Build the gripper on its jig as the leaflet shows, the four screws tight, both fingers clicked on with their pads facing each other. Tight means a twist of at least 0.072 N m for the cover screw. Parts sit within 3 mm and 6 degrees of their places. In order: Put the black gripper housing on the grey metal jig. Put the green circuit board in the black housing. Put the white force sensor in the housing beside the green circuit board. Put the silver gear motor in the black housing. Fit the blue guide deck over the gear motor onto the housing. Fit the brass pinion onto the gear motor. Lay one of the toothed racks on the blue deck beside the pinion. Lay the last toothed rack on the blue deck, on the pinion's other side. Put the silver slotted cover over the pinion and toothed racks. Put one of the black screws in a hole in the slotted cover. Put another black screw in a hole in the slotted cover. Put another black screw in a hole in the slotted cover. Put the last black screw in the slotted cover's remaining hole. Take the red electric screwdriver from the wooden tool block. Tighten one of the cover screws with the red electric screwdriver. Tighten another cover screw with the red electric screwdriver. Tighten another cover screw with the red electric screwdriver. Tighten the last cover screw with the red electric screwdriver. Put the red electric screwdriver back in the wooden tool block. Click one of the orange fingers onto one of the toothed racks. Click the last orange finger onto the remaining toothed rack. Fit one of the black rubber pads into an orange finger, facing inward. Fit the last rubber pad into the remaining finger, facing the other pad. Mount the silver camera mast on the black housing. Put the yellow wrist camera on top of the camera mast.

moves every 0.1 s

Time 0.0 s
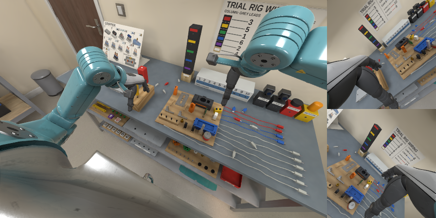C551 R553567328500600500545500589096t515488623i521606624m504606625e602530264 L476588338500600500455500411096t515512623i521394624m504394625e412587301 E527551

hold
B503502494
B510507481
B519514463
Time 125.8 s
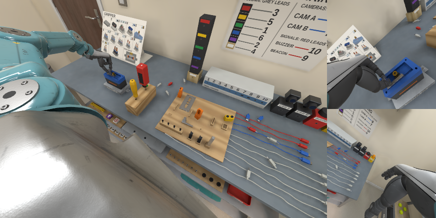C552 R638538210500600500570500571096t515488623i521606624m504606625e599531138 L417611413503600496447498415001t517465624i517444626m507455562e407538329 E545552

L500500499
L499499498502500500500
L500497497506500500500
L500496497508500500500
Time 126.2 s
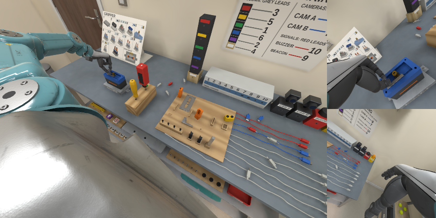C552 R638538210500600500570500571096t515488623i521606624m504606625e599531137 L417610412503600501447502415001t517465624i517444626m507455562e404538327 E545552

L500496497507500500500
L501498500501500502500
L501501502495500504500
L501502503494500504500
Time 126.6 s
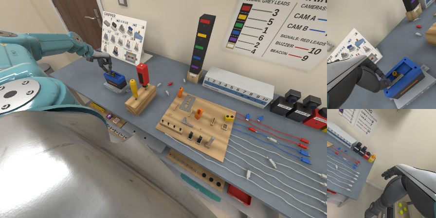C552 R638538210500600500570500571096t515488623i521606624m504606625e599531138 L417610412499600501447500415001t517465624i517444626m507455562e403537325 E545552

L500501501
L499501500
hold
hold
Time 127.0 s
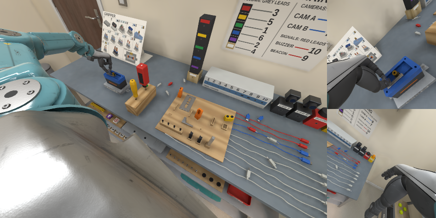C552 R638538210500600500570500571096t515488623i521606624m504606625e599531138 L417610412498600499447499415001t517465624i517444626m507455562e404537327 E545552

L500501500
L500502500
L500503500
L501503500
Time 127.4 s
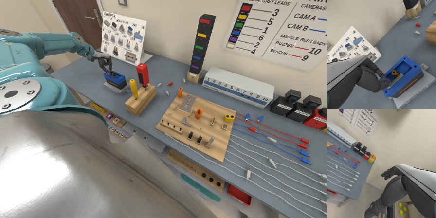C552 R638538210500600500570500571096t515488623i521606624m504606625e599531138 L417611412498600499447499415001t517465624i517444626m507455562e404538327 E545552

hold
hold
Lt501487496i501514495
Lt500495498i500506498
Lt500501500i501500500
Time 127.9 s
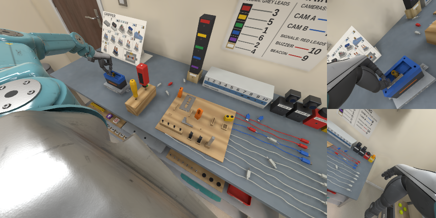C552 R638538210500600500570500571096t515488623i521606624m504606625e599531138 L417611412498600499447499415002t516466624i516444626m507455562e404538327 E545552

Li501499500
Lt501501500i501498500
Lt501502500i500498500
Lt500504500i499495500m500500501
Lt499505500i498494500m500501505
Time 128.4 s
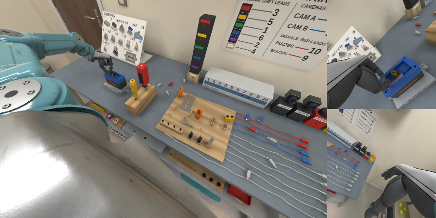C552 R638538210500600500570500571096t515488623i521606624m504606625e599531138 L417611412498600499447499415007t517469625i517440626m507455563e404538327 E545552

Lt499502500i499495499m500501504
Lt499500500i499498499m500500505
Lm500500503
L500492500m500502505
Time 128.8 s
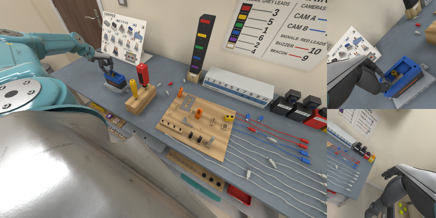C552 R638538210500600500570500571096t515488623i521606624m504606625e599531138 L417611412498600499447499415010t516471625i516436625m507455568e404538327 E545552

L500481500500501500500m500502504
L502468498500502500500m500501504
L505460496500505500500
L512455492500509500500
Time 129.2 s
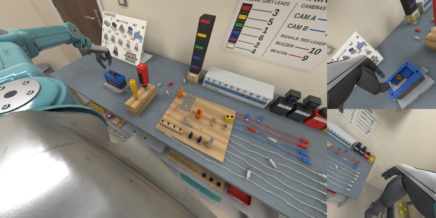C552 R638538210500600500570500571096t515488623i521606624m504606625e599531138 L418599412498600500444499417009t516471625i515436625m507457573e401536324 E545552

L520455487500512500500m499499501
L528459481500513500500
L534465477500514500500
L538472474499514499500m500500501
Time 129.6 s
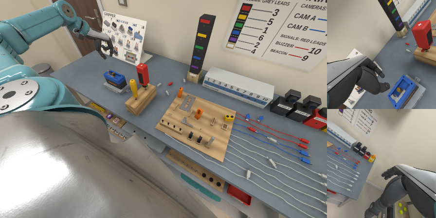C552 R638538210500600500570500571096t515488623i521606624m504606625e599531138 L427584406498600501432499427010t516471625i515436625m506457574e397534319 E545552

L541478472499514499500
L544483471499515499500e498502498
L545488470499515499500e500503500
L546492470499514499500e501502502
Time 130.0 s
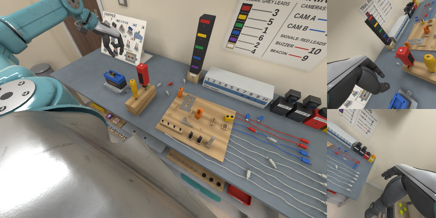C552 R638538210500600500570500571096t515488623i521606624m504606625e599531138 L447574392498600501416499445010t516471625i515436625m506457574e396535317 E545552

L546494469499514499500
L547496469499514499500
L547498469499514500500
L546500469500515500500
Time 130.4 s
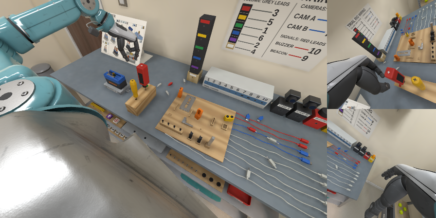C552 R638538210500600500570500571096t515488623i521606624m504606625e599531138 L467572379498600501407499463010t516471625i515436625m506457574e398534320 E545552

L546501469500515499500
L546503469499514499500
L546505470499514499500
L545508470499514499500
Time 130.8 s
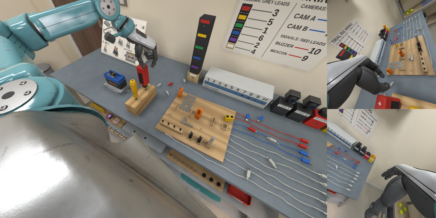C552 R638538210500600500570500571096t515488623i521606624m504606625e599531138 L484573368499600501402499481010t516471625i515436625m506457574e403534326 E545552

L545510470499514499500
L544513470500514500500
L543517471500514500500
L541523473500514499500
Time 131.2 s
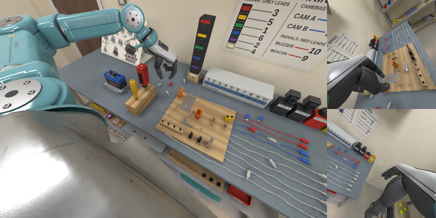C552 R638538210500600500570500571096t515488623i521606624m504606625e599531138 L505579354499600501400499504010t516471625i515436625m506457574e414534335 E545552

L539528474499514499500
L535533476499514499500e532506518
L531539479500514500500
L525543483501514500500
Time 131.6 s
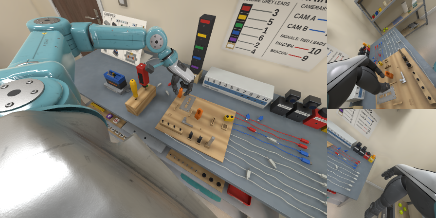C552 R638538210500600500570500571096t515488623i521606624m504606625e599531138 L520593344499600500403499525010t516471625i515436625m506457574e428537343 E545552

L520546486500513499500
L514544490500512499500
L509540494500511499500
L505534497500509499500
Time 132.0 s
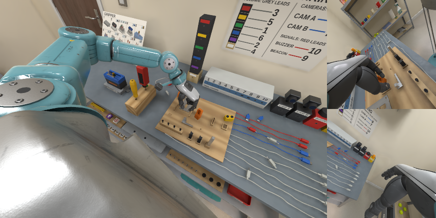C552 R638538210500600500570500571096t515488623i521606624m504606625e599531138 L527611339500600500409500542010t516471625i515436625m506457574e438545346 E545552

L502528498500507500500e512509502
L501520499500504500500
L501513500500502500500
L501508500
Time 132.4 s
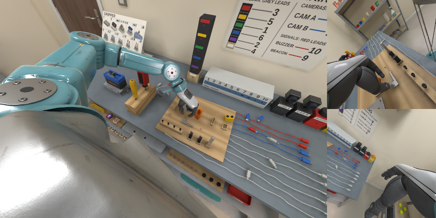C552 R637538210500600500570500571096t515488623i521606624m504606625e599531138 L528620338500600500413500548010t516471625i515436625m506457574e442548347 E545552

L501504500
hold
hold
hold
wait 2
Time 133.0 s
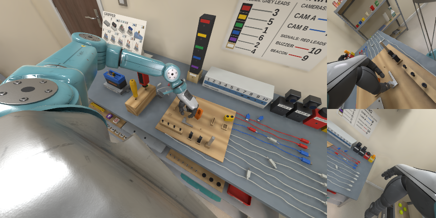C552 R637538210500600500570500571096t515488623i521606624m504606625e599531138 L528622338500600500413500549010t516471625i515436625m506457574e442548347 E545552

L499506500t500502500i500497500
L499511500
L499515500t499502500
L500514501
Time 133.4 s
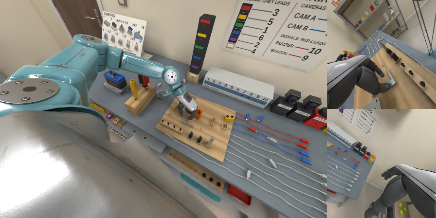C552 R637538210500600500570500571096t515488623i521606624m504606625e599531138 L528625338500600500413500549012t516472625i516434625m506457574e443550347 E545552

L500512501
L500509500
L500505500
hold
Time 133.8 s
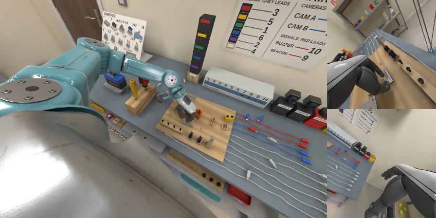C552 R637538210500600500570500571096t515488623i521606624m504606625e599531138 L528629339500600500413500549013t515473625i516433625m506457574e444552346 E545552

hold
Lt500496500i499502500
Lt500493500i500505500
hold
Lt500494500i500505500
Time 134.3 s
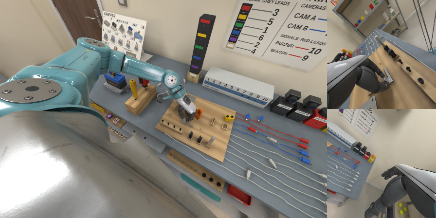C552 R637538210500600500570500571096t515488623i521606624m504606625e599531138 L528629339500600500413500549006t515467625i515437625m506457574e444552346 E545552

Lt500495500i500505500
Lt500495500i500505500
Lt500498500i501506500
Lt501495498i501504498
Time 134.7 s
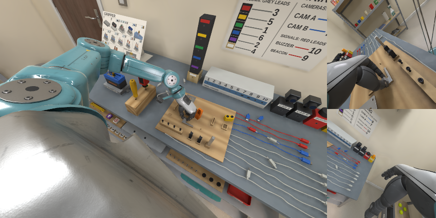C552 R637538210500600500570500571096t515488623i521606624m504606625e599531138 L528629339500600500413500549001t515464625i515440626m506457574e444552346 E545552

Lt501490496i502509496m500500497
Lt501484494i502513494
Li502514495m500500497
L500497500t501486495m500500497
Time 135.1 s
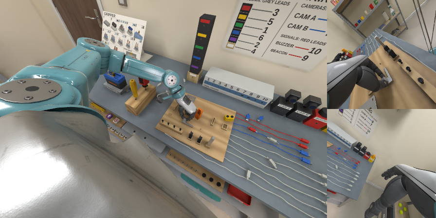C552 R637538210500600500570500571096t515488623i521606624m504606625e599531138 L528629339500600500413500549000t515463624i516441625m506457572e444552346 E545552

L500493500m500500497
L500485500t502486495m500500497
L499477501500499500500m500500497
L498470501500493500500
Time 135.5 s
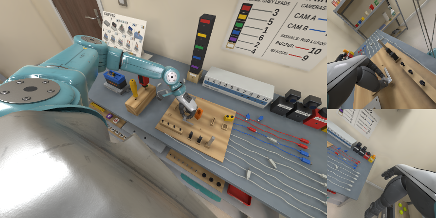C552 R637538210500600500570500571096t515488623i521606624m504606625e599531138 L528624339500600500412500548000t515463624i516441625m506456568e442549347 E545552

L497466502499486500500m500500497
L496464503499482499500
L495465504500481499500m500500497e480482496
L494466504500481500500e482482496
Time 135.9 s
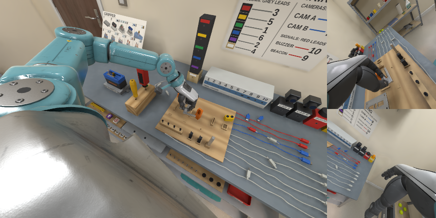C552 R638538210500600500570500571096t515488623i521606624m504606625e599531138 L526609340501600500404501526000t515463624i516441625m506456565e434543345 E545552

L492466505499481500500
L490467507499481500500m500499498
L488467508499480500500
L486468509500480500500
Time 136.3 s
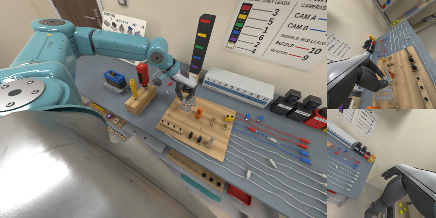C552 R637538210500600500570500571096t515488623i521606624m504606625e599531138 L522595342501600499400501498000t515463624i516441625m506455563e426537342 E545552

L484470511500481499500
L482473512500481499500
L480475514500481500500
L478477515499481500500
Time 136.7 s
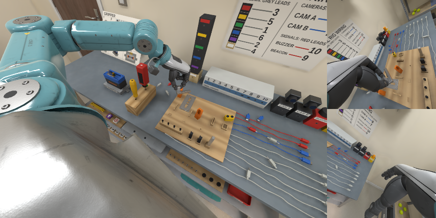C552 R637538210500600500570500571096t515488623i521606624m504606625e599531138 L514583348502600500405502470000t515463624i516441625m506455563e417535338 E545552

L476478516499480500500
L475480516500480500500
L475483517500481500500
L474486518500481500500
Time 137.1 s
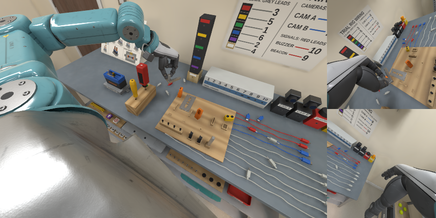C552 R637538210500600500570500571096t515488623i521606624m504606625e599531138 L504574354503600500417502444000t515462624i516441625m506455563e410534332 E545552

L473487519500481500500
L471489518500481500500
L471491519501481500500
L471493519501481500500
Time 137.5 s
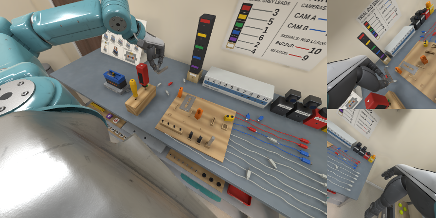C552 R637538210500600500570500571096t515488623i521606624m504606625e599531138 L492570362504600501436503423000t515462624i516441625m506455563e404534327 E545552

L471494519500481500500
L471496520500480500500
L471497520500480500500
L471498520501481500500
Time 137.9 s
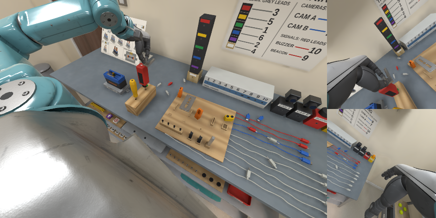C552 R637538210500600500570500571096t515488623i521606624m504606625e599531138 L481568370504600502457503410000t515462624i516441625m506455563e400534322 E545552

L471498519501481500500e494503494
L471499519500481500500e496503495
L471500520500481500500e496502496
L470502520501480501500e498502498
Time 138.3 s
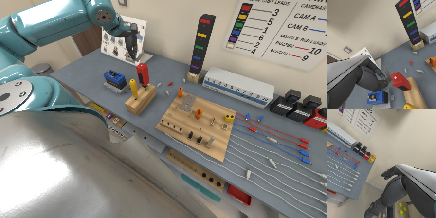C552 R638538210500600500570500571096t515488623i521606624m504606625e599531138 L467568379504600503488503401000t515462624i516441625m506455563e398535320 E545552

L471503520501480501500
L471505519501481500500
L471506519501481500500
L472509519500481500500
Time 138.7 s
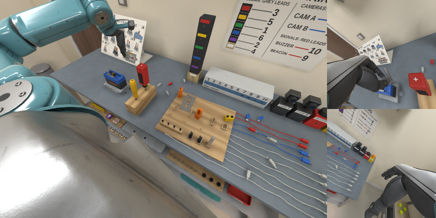C552 R638538210500600500570500571096t515488623i521606624m504606625e599531138 L454570387502600505516504401000t515462624i516441625m506455563e398535319 E545552

L473511518500481500500
L474514518501481500500
L475517517501480501500
L477521515501480501500
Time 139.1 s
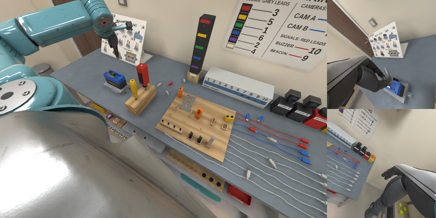C552 R638538210500600500570500571096t515488623i521606624m504606625e599531138 L444575394501600505540504409000t515462624i516441625m506455563e399534321 E545552

L480524514501481500500
L482527512501481500500
L485530510501481500500
L488532508501481501500
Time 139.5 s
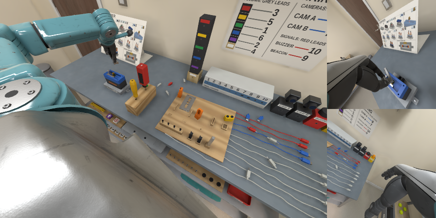C552 R638538210500600500570500571096t515488623i521606624m504606625e599531138 L435587400499600506567505426000t515462624i516441625m506455563e402535325 E545552

L492532506501481501500
L495529503500483500500
L498526501500486500500
L499519501500491500500
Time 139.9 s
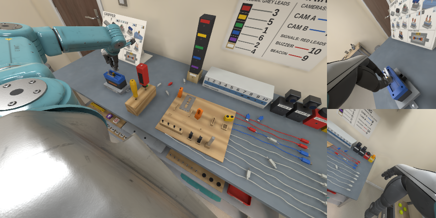C552 R638538210500600500570500571096t515488623i521606624m504606625e599531138 L432600402497600506583505445000t515462624i516441625m506455563e408536331 E545552

L499513501501496500500
L500507500
hold
L500500500
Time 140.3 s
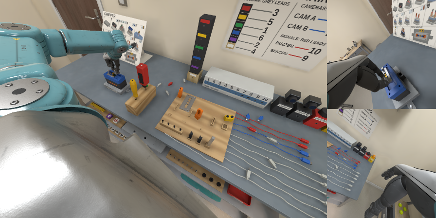C552 R638538210500600500570500571096t515488623i521606624m504606625e599531138 L432604402497600507585506448000t515462624i516441625m506455563e410537332 E545552

L500500500
hold
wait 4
L500501500500499500500
L500502500500499499500
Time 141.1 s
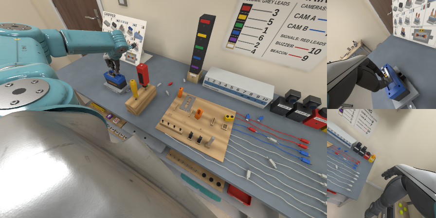C552 R638538210500600500570500571096t515488623i521606624m504606625e599531138 L432604402497600507586506449000t515462624i516441625m506455563e410537332 E545552

L500504501500498498500
L499504501500498497500
L500503501499499499500
L501502501497500501500
